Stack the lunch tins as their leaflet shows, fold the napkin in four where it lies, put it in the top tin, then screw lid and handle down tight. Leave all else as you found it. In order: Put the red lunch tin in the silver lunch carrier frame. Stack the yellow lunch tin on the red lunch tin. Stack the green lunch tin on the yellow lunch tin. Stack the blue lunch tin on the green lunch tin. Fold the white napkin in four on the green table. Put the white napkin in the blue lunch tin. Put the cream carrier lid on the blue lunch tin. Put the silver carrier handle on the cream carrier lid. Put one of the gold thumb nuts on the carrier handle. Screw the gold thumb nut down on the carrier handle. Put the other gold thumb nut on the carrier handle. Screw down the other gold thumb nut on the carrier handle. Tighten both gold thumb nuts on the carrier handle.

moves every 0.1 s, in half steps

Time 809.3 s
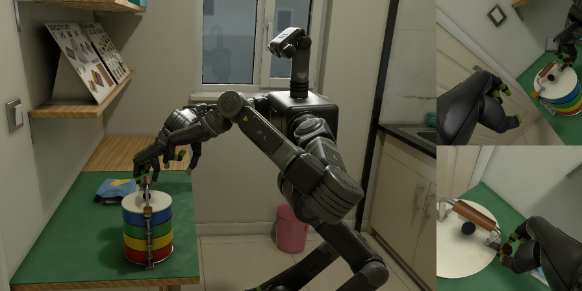C518 R446626528499600500401499485010t514530625i515564626m506545563r490542556l478542551e481589610 L477591477478598502597522491026t515482624i515425625m506456574r490460566l479461560e564585429

R502496502500516500500t504515495i502484495
R502496502500514500500t505518494i503481494
R502496502500514500500t504520493i503478492
R502496502500514500500t505522492i504476491
R502498502500514500500t505525491i504474490
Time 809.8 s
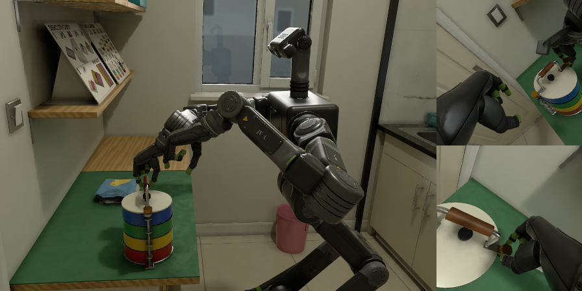C518 R446626528500600500400500499009t514530624i515563626m506545563r490543556l478542551e482588607 L477591477478598502597522491026t515482624i515425625m506456574r490460566l479461560e565585429

R502498502500516500500t506526490i505474489e502492484
R502498500500516500500
R502498502500516500500e502484484
R502496502500514500500
R502496502500514500500e502480486
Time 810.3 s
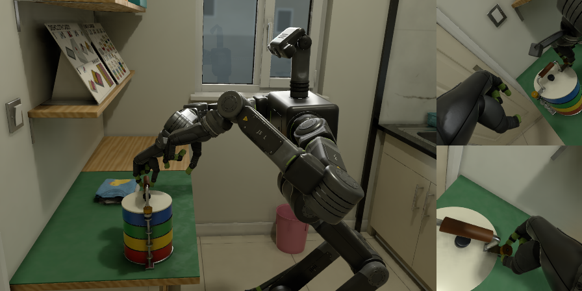C518 R446626528499600500401499512009t512530624i515563625m506545563r490543556l478542551e482586604 L477591477478598502597522491026t515482624i515425625m506456574r490460566l479461560e564585429

R502496502500516500500
R502496502500514500500t510526490e502482484
R502496502500510500500
hold
hold
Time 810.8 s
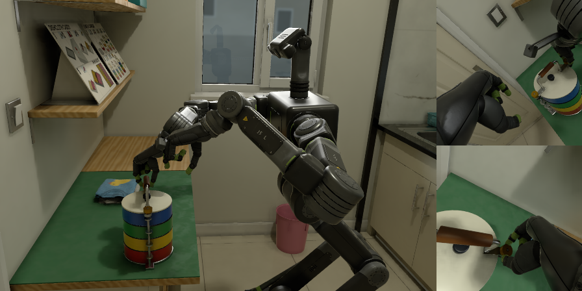C518 R446626528500600500402500521009t511530624i516563625m506545563r490543556l478542551e483583601 L477591477478598502597522491026t515482624i515425625m506456574r490460566l479461560e564585429

Rt511527490
hold
hold
Rt512527489i503475490
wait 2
Rt510527489i492475487
